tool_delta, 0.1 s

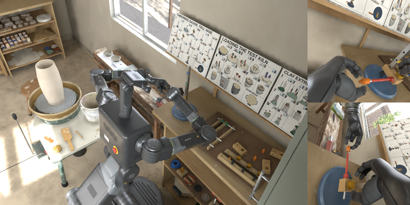R 166 1181 1323, 41 90 15, -12 -11 99, 35, tips 15 21 124, 24 72 125, 6 72 125, -9 40 65, -21 39 58. L 87 1229 1471, 47 51 -72, -84 -1 -54, 27, tips 15 -26 125, 23 -67 125, 6 -69 125, -10 -42 60, -22 -41 55. Base. Camera 1315, 0 67 74, 100 0 0

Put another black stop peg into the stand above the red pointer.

R500500500500500500499t500500500i500500500m500500500r499500501l500500501 L490499483500500500501t500501500i500499500m500500500r500501504l500501502 B500500500
